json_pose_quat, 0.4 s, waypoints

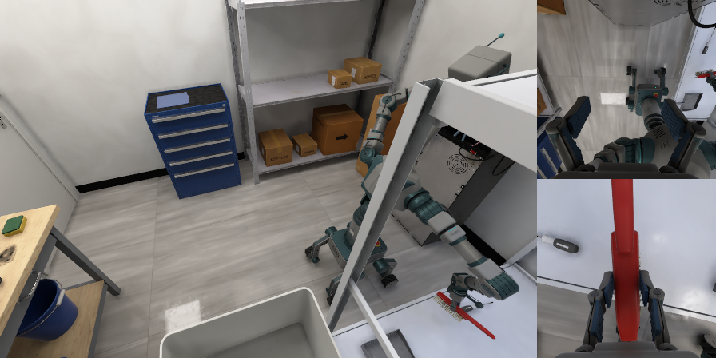R 305 -510 344, 8 -28 -96, -96 -28 0, 35. L 500 234 1086, 0 0 -100, 0 -100 0, 96. Base. Camera -793 -703 1785, 19 72 -67, 96 -29 -3
{"right": {"position": [0.305, -0.510, 0.344], "rotation": [0.090, 0.791, -0.593, 0.120], "gripper": 0.035}, "left": {"position": [0.500, 0.234, 1.086], "rotation": [0.001, -1.000, 0.000, 0.000], "gripper": 0.096}, "base": [0.000, 0.000, 0.000]}

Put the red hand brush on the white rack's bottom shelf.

{"right": {"position": [0.231, -0.554, 0.286], "rotation": [0.104, 0.723, -0.675, 0.108], "gripper": 0.025}, "left": {"position": [0.500, 0.235, 1.086]}}
